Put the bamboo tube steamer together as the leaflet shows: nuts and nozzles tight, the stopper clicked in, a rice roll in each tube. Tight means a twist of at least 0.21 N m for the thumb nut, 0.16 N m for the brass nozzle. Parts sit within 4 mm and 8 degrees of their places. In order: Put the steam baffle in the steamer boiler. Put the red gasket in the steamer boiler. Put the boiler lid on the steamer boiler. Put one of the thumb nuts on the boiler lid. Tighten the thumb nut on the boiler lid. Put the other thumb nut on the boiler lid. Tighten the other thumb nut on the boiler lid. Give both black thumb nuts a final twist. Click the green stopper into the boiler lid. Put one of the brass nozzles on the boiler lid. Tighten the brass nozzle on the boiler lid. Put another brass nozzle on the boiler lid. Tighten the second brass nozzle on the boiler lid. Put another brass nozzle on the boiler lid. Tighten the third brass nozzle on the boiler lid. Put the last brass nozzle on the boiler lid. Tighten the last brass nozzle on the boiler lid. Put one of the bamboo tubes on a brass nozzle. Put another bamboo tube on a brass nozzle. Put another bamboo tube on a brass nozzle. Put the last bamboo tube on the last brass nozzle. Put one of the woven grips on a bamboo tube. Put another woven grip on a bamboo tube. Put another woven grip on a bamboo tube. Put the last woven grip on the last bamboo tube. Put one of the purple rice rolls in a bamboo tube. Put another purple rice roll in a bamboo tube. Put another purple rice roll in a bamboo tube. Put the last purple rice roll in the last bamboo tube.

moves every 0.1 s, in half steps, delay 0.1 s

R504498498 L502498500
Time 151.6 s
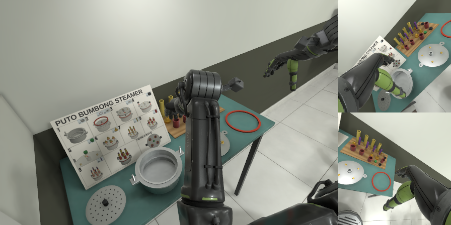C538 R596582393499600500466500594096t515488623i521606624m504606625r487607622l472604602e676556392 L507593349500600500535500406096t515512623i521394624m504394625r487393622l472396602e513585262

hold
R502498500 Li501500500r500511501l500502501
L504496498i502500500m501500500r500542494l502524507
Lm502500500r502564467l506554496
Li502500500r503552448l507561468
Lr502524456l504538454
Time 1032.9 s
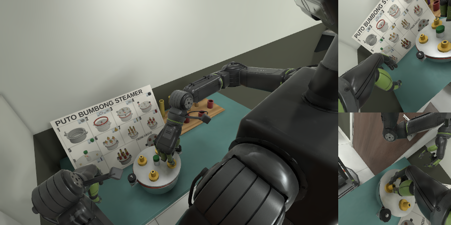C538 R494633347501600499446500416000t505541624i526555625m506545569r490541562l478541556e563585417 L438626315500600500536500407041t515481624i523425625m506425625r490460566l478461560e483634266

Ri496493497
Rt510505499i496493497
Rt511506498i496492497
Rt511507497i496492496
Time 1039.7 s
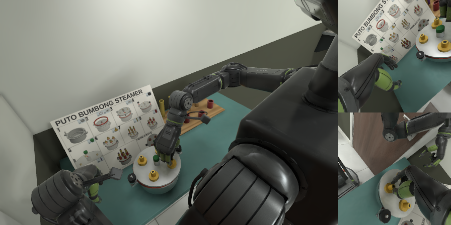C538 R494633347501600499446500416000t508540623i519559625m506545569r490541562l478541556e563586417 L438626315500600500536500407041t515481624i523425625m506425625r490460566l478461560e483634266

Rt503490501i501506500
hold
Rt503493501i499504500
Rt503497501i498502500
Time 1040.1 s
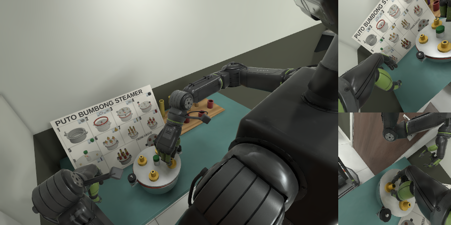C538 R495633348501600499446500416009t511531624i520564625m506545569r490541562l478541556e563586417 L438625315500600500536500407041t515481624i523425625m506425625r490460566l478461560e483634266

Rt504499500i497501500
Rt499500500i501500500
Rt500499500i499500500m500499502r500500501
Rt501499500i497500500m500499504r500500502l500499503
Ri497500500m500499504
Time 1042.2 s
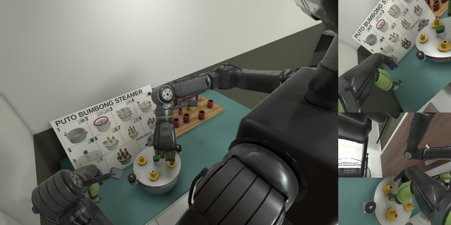C538 R494628348501600500507500400026t515518624i515575625m506544574r490540566l478540559e553584410 L438626315500600500536500407041t515481624i523425625m506425625r490460566l478461560e483634266

R504496500500486500500
R502498500500494500500
hold
hold
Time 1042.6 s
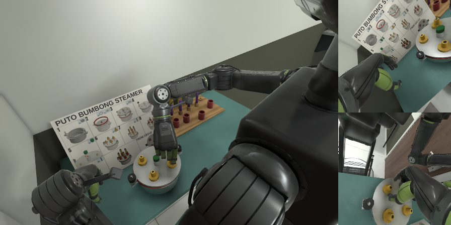C538 R495628348501600499518499402027t515518624i515576625m506544574r490540566l478540559e551584408 L438626315500600500536500407041t515481624i523425625m506425625r490460566l478461560e483634266

R504498500
Rt500498501i500503501m500500502
Rt500491501i502511501m499502515
Rt500481501i504519501m498518538
Rt501476499i507524499m499549547
Rt500479497i506516498m501558533
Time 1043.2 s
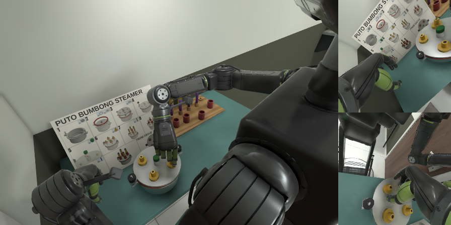C538 R495628348501600500518499402043t515509626i517587627m505546592r490540566l478540559e551584408 L438626315500600500536500407041t515481624i523425625m506425625r490460566l478461560e483634266

Rt500488497i505510497m502540512
Rm501521501
hold
Ri500501500m500505500
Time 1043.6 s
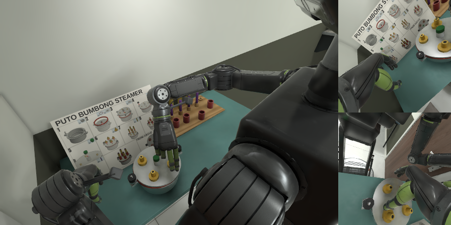C538 R495628348501600500518499402096t515488623i524604624m506601625r490540566l478540559e551584408 L438626315500600500536500407041t515481624i523425625m506425625r490460566l478461560e483634266

Rt500503502i500497502m500498500
hold
Rt500510501i500491501m500495500
R502500498t500507501i500495501m500496500
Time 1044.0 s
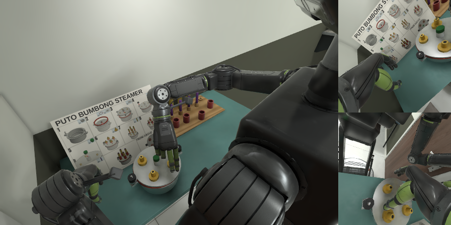C538 R495628348501600500518499402096t515490624i524604625m506604626r490540566l478540559e551584408 L438626315500600500536500407041t515481624i523425625m506425625r490460566l478461560e483634266

Rt500510500i500492500m500490500
R502502498t500511500i500490500m500488500
Rt500511500m500488500
R504502500t500512500i500491500m500488500
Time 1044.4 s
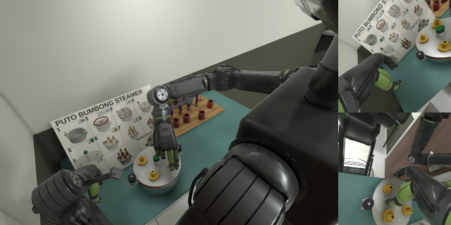C538 R494628348501600500518499402076t515502625i524592626m506594626r490540566l478540559e550584408 L438626315500600500536500407041t515481624i523425625m506425625r490460566l478461560e483634266

R504504500502500502500t500510500i500490500m500488500
R504508498t500503500i500491500m500495500
R504510498t500502500i500497500m500495500
R502514500t500499500i500500499m500498500e498502498
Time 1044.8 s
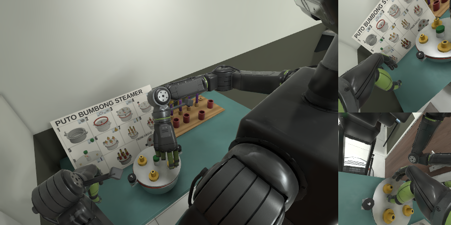C538 R494629347501600500518500402052t515514625i524580626m506580626r490540566l478540559e551585408 L438625315500600500536500407041t515481624i523425625m506425625r490460566l478461560e483634266

R500516502t500505499i500498499m500496499r500500498l501500499
R502516500t500501500i500498500m500499500r500500499l501499500
R504514498t500505499i500496500m500497499
R504510500t500500501i500499500m500501500r500500501
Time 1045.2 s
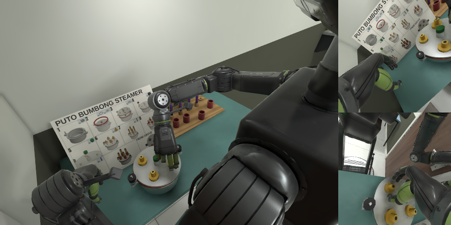C538 R494633347501600500518500402047t515516624i524578625m506577625r490540565l479539559e551586408 L438626315500600500536500407041t515481624i523425625m506425625r490460566l478461560e483634266

R504508500t501500500
Rt500499500i500501500
hold
hold
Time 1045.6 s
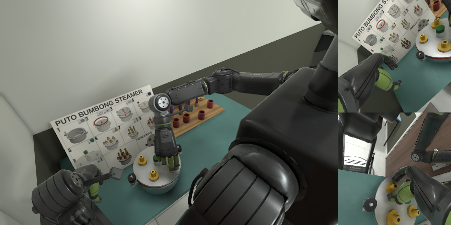C538 R495635347501600500518500402046t515516624i524577625m506578625r490540566l479539559e551587408 L438625315500600500536500407041t515481624i523425625m506425625r490460566l478461560e483634266

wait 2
R502500502
R500504502
R500506502
R502506500
R502506500
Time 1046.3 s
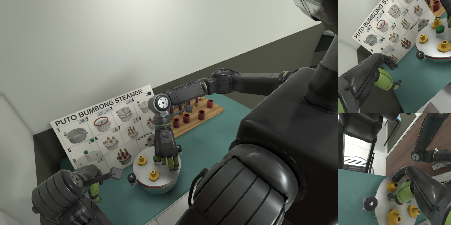C538 R494636348501600500518500402047t515516624i524577625m506578625r490540566l479539559e551588407 L438626315500600500536500407041t515481624i523425625m506425625r490460566l478461560e483634266

R504504500
R504502500
hold
hold
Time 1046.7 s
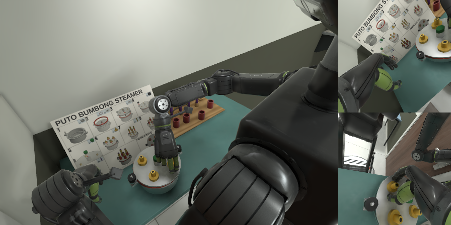C538 R494638348501600500518500402047t515516624i524577625m506578625r490540566l479539559e551588407 L438626315500600500536500407041t515481624i523425625m506425625r490460566l478461560e483634266

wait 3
Rt500502500i500499500
R502498500t500507500i500497500m500497500r500500499l500501499
Rt500502500i500499500m501500500r499500500l500501500
R502498500t500506500i500497500m500497500r500500499l500500499
Rt500500501m500497500r500500501l500500501
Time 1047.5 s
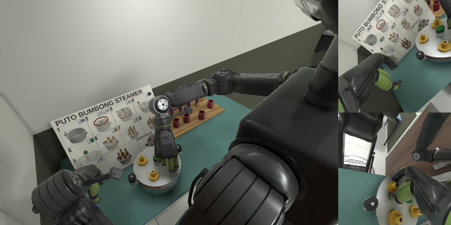C538 R494638348501600500518500402041t515520624i524575625m506577625r490540566l479539559e551588407 L438626315500600500536500407041t515481624i523425625m506425625r490460566l478461560e483634266

Rt500505500m500498500r500500499
Rt500499500m500498500r500500501l500500501
hold
Rt500511500i500489500m500489500
R502498500m500489500
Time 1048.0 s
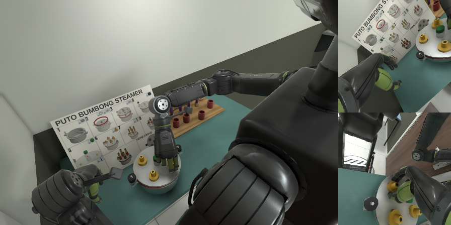C538 R494638348501600500518500402037t515522624i524573625m506573625r490540566l479539560e551588407 L438626315500600500536500407041t515481624i523425625m506425625r490460566l478461560e483634266

R502498500500504500500t500507500i500489500m500489500
R502500500500506500500t501506498i499499499m500500499r500500499l500500499
R502500502500510500500t501513496i499497498m500498497r500500497l500500497
R502500502500514500500t502518494i498495497m500496496l501500497
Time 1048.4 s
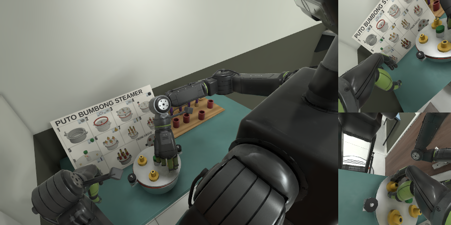C538 R494637347501600500516500401030t515523626i525568627m506568627r490540566l479539560e551589407 L438625315500600500536500407041t515481624i523425625m506425625r490460566l478461560e483634266

R502500500500516500500t502516495r500500497
R502498498500516500500t503516496i498490498m499491498r500500497l501501498
R502498500500518500500r500500497l500500498
R502498500498518502500t505516497r500500497l500500498
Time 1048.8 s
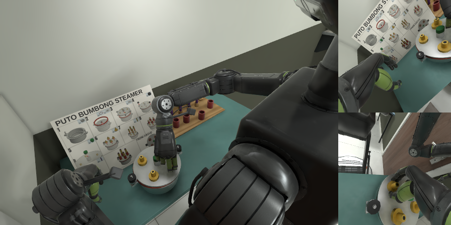C538 R494638348501600500505500400030t513525624i524570625m507570625r490540562l479539556e553589409 L438625315500600500536500407041t515481624i523425625m506425625r490460566l478461560e483634266

R502498500500516502500t505517496i499492498r500500497l500500498e510494510
R500498500500512500500
R500498500500508500500t506518496r500501497l500501498
R500498500500508500500
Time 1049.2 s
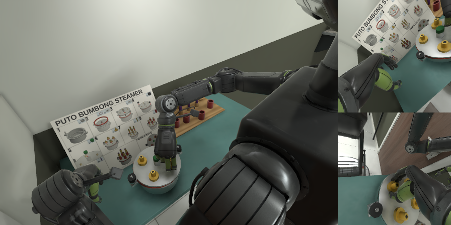C538 R494638348501600500495500400029t513525624i525569625m506570626r490540559l479540554e555588411 L438625315500600500536500407041t515481624i523425625m506425625r490460566l478461560e484634266

hold
R500498500500506502500t506517496i498492498m500491497r499501499l500501499
R500498500500508502500
R502498500500508500500
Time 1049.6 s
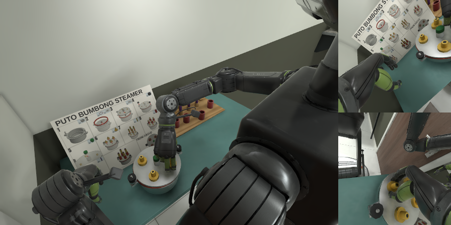C538 R494638348501600500490500400029t514525625i525569625m506570626r490541557l479541552e556589411 L438626315500600500536500407041t515481624i523425625m506425625r490460566l478461560e484634266

R502498500500508500500r500502499l500501499
R502498500500506500500
R502498500500506500500
R502498500500508500500
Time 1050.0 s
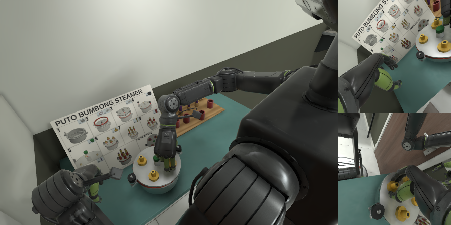C538 R494638348501600500486500401029t514525625i525569625m506570625r490543556l478542551e557589412 L438626315500600500536500407041t515481624i523425625m506425625r490460566l478461560e484634266

R502498500500510502500
R502498500500514500500
R502498500500518500500
R500498500500520500500
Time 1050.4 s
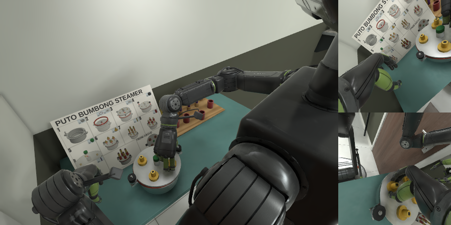C538 R494638348501600500479500402029t514525625i525569625m506569625r490543556l478542551e558589413 L438625315500600500536500407041t515481624i523425625m506425625r490460566l478461560e484634266

R500498500500518502500t507517495
R502498500500518502500
R502498500500516500500
R502498500500512500500
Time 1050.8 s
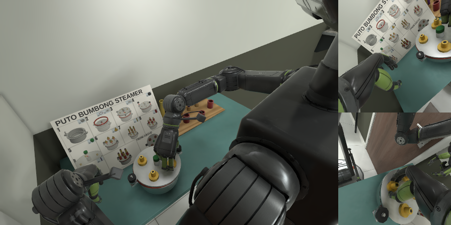C538 R494638347501600500466500406028t514525624i525569625m506569625r490543556l478542551e560589414 L438625315500600500536500407041t515481624i523425625m506425625r490460566l478461560e484634266

R502498500500510500500
R502498500500508500500
R502498500500506500500e500492504
R502498500500508500500t508517496i497491498
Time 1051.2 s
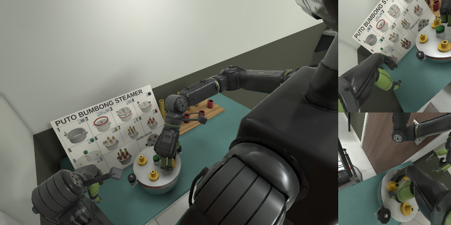C538 R494638347501600500460500408029t514525624i525569625m506569625r490543556l478542551e561588415 L438626315500600500536500407041t515481624i523425625m506425625r490460566l478461560e484634266

R502498500500508500500
R504498498500506500500
R506498498500506502500
R506498498500506502500
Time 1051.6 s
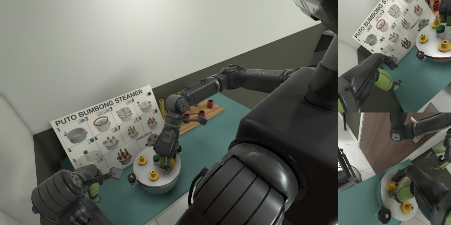C538 R494638348501600500456500410028t515525624i524569625m506567625r490543556l478542551e562587416 L438626315500600500536500407041t515481624i523425625m506425625r490460566l478461560e483634266

R504498498500506500500
R504498498500508500500
R504498498500510500500
R506498498500514500500
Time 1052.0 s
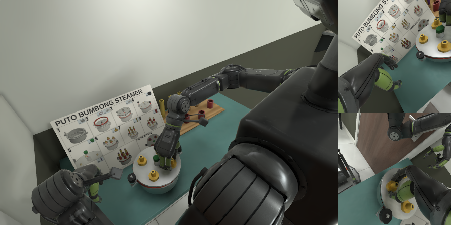C538 R494638348500600500452500412028t515525624i524569625m506567625r490543556l478542551e562587416 L438625315500600500536500407041t515481624i523425625m506425625r490460566l478461560e483634266

R506498498500518500500
R506498498500518500500
R506498498498516500500
R506498496498512500500
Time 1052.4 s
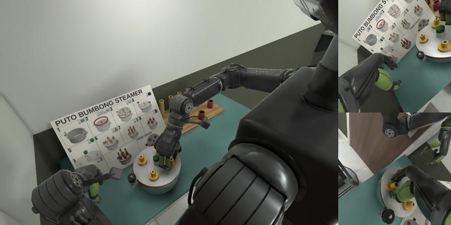C538 R494638348500600500443500418028t513525624i524569625m506567625r490543556l478542551e563587417 L438626315500600500536500407041t515481624i523425625m506425625r490460566l478461560e483634266

R504498496500508500500
R504498496500508500500
R502498500500500500500
hold
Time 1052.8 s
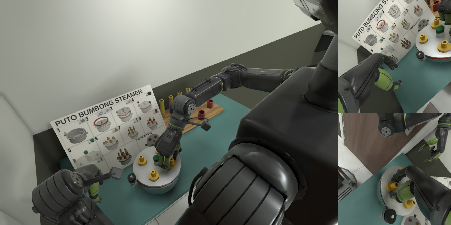C538 R494638348500600499437499422028t512525624i524569625m506567625r490543556l478542551e564587417 L438626315500600500536500407041t515481624i523425625m506425625r490460566l478461560e483634266

R504498498
Rt510517496m500495498
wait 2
Rt505508498i499496499m500497499
R506498498t500499500i500501500m499500500
R508494498t500498500i500502500m500502500
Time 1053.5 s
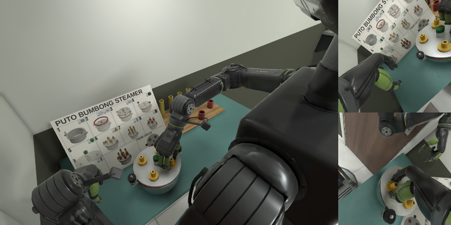C538 R494638348500600499439499421028t513525624i524569625m506567625r490543556l478542551e564587417 L438626315500600500536500407041t515481624i523425625m506425625r490460566l478461560e483634266

R508490498t500496500i500504500m500504500
R504484498t501491500i500509500m500509500r500498502l500499502
R502478500t502492500i500506500m500509500r500499504
R502466500t502495500m500505500r500497504l501498505
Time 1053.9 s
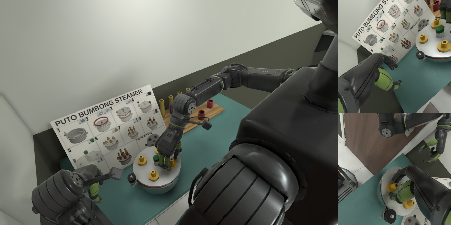C538 R494636347500600499438499421038t513520624i524574626m506572625r490543556l478542551e564587417 L438625315500600500536500407041t515481624i523425625m506425625r490460566l478461560e483634266

R502454500t502500500r500499506l501497504
R502450500t501501500r500500504l501498505
R502454500r500500504l500499504
R502462500
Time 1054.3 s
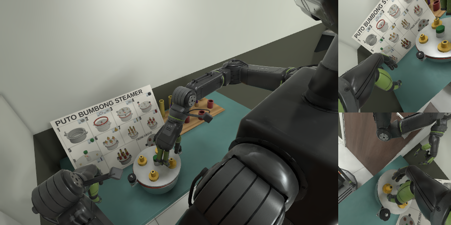C538 R494628347500600499438499421047t515516624i524577626m506577625r490540563l479539557e563582418 L438626315500600500536500407041t515481624i523425625m506425625r490460566l478461560e483634266

R504472500r500500502
R504482500
Rr500500501
hold
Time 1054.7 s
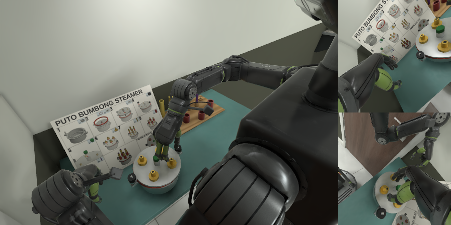C538 R494622347500600499438499421046t515516624i524577625m506577625r490541565l478539559e563579419 L438625315500600500536500407041t515481624i523425625m506425625r490460566l478461560e483634266

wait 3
Rt500499500i500502500m500499500
Rt500493501i498509501m499488495
Rt500482501i495517501m499472477
Rt500476499i495523499m500469458
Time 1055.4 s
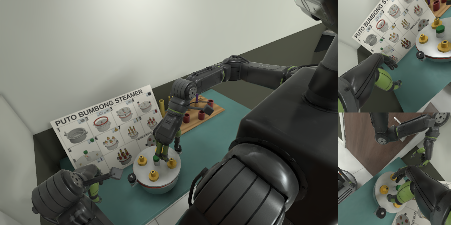C538 R494622347500600499438499421049t515512625i523583626m506570622r490540566l478539559e563579419 L438626315500600500536500407041t515481624i523425625m506425625r490460566l478461560e483634266

Rt500479497i494519497m500480461
Ri498511497
Ri497504499m501499489
hold
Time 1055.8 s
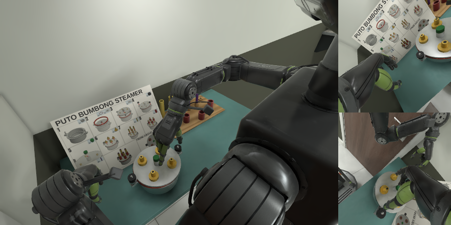C538 R494622347500600499438499421070t515489623i517605624m506543579r490540566l478539559e563579419 L438626315500600500536500407041t515481624i523425625m506425625r490460566l478461560e483634266

hold
hold
Rm500500499
R502498502500502500500t501502501i499500500
R505496514500508500500
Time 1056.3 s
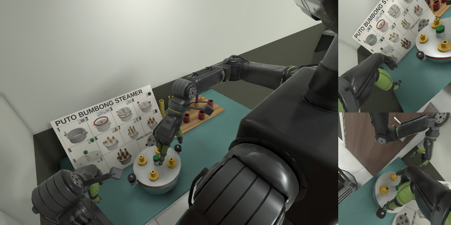C538 R494622347500600499438499421071t515488623i515604624m506543575r490540566l478539559e563579419 L438626315500600500536500407041t515481624i523425625m506425625r490460566l478461560e483634266

R507496526500516500500t500505502i500497501
R510494538500524502500
R510494546500528502500t499507501i500495501
R511492554500532500500t500505500i500496500
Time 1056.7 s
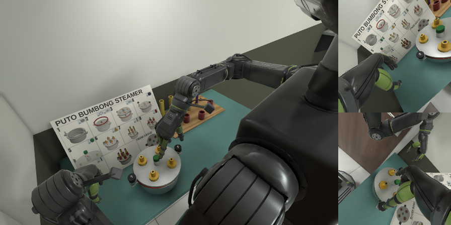C538 R495621354500600499428499431065t515492624i515601625m506543574r490540566l478539559e567579421 L438626315500600500536500407041t515481624i523425625m506425625r490460566l478461560e483634266

R511492556500536500500i500496500e541486520
R511492558500538500500t500503500i500496500
R513494557500536500500t500505500i500495500
R513494559500536500500
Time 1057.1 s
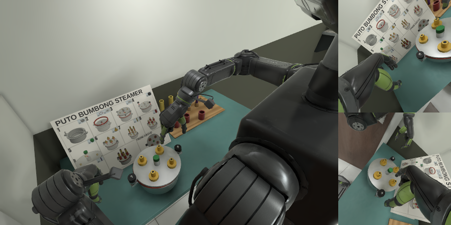C538 R497620366499600499412499452056t515498625i515595626m506543574r490540566l478539559e576576425 L438625315500600500536500407041t515481624i523425625m506425625r490460566l478461560e483634266

R511492560500536500500t500511500i500490500
R511494560500538500500t500503500i500496500
R511496558500538500500t500500499i500499500
R507498558500536500500t500503500i500496500
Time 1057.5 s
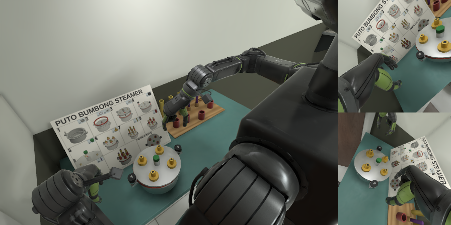C538 R499619379499600499402499478044t515506625i515587626m506543574r490540566l478539559e585576428 L438626315500600500536500407041t515481624i523425625m506425625r490460566l478461560e483634266

R503496558500536500500t500511500i500489500
R503496562500536500500t500512500
R501498566500536500500t500504500i500498500
R498500576502536500500t500498500i500499500e514492503
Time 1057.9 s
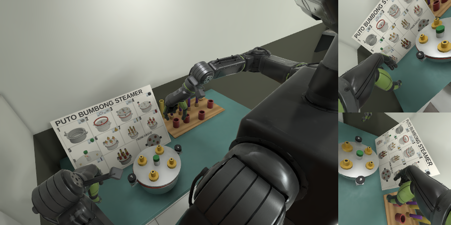C538 R499619392499600499400499505031t515515624i515578626m506543574r490540566l478539559e590576429 L438626315500600500536500407041t515481624i523425625m506425625r490460566l478461560e483634266

R492502582502536500500t500502500i500498500
R486504587500536500500
R484506585500536500500t500505500
R482506581500536500500t500504499i500495499
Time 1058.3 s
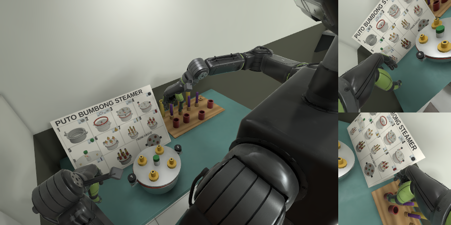C538 R496620410499600499405499532029t515516624i515577626m506543574r490540566l478539559e592575429 L438625315500600500536500407041t515481624i523425625m506425625r490460566l478461560e483635266

R480504579500536500500t500501500i500499500
R478504577502536500500t500501500
R477504569502532500500e472496495
R479504557502520502500
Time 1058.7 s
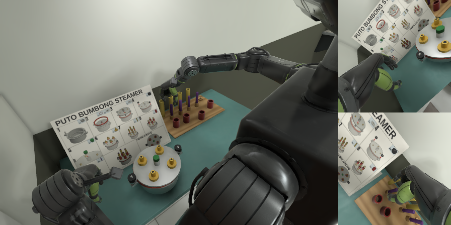C538 R491622427499600499417500556026t515518624i515575626m506543574r490540566l478539559e589576429 L438625315500600500536500407041t515481624i523425625m506425625r490460566l478461560e483635266

R480502547
R478506543
R474508539500500500500
R472510537
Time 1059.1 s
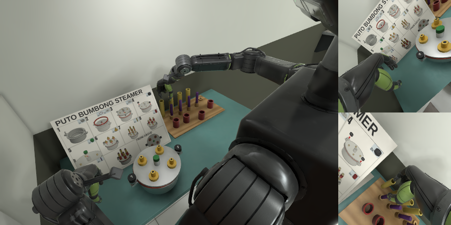C538 R486623438499600499420500560026t515519624i515575626m506543574r490540566l478539559e584576428 L438625315500600500536500407041t515481624i523425625m506425625r490460566l478461560e483635266

R473510531
R483510523
R491508514
R496510508
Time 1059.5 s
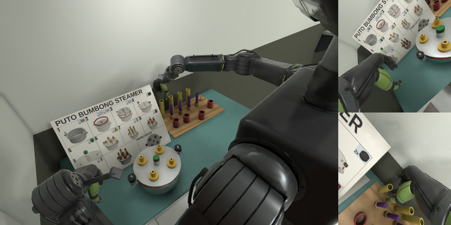C538 R481626444499600499420500561026t515519624i515575626m506543574r490540566l478539559e578577426 L438626315500600500536500407041t515481624i523425625m506425625r490460566l478461560e483635266

R498510504
R502510502
R502506500
hold
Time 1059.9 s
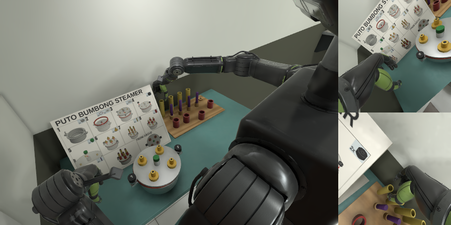C538 R480628445499600499420500561026t515519624i515575626m506543574r490540566l478539559e577579425 L438625315500600500536500407041t515481624i523425625m506425625r490460566l478461560e483635266

hold
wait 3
R504504500 Le510490498
R506510502
R506514502
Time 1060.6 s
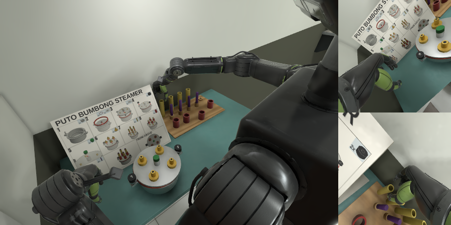C538 R480629445499600499420500561026t515519624i515575626m506543574r490540566l478539559e577579425 L438625315500600500536500407041t515481624i523425625m506425625r490460566l478461560e484634266

R508522502
R504520500
R504518500
R502512498
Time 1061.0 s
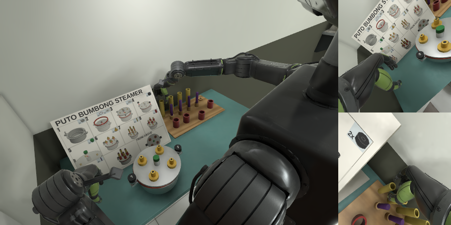C538 R481633445499600499420500561026t515519624i515575626m506543574r490540566l478539559e578580425 L438626315500600500536500407041t515481624i523425625m506425625r490460566l478461560e485633266

R502508500
R502504500
hold
hold
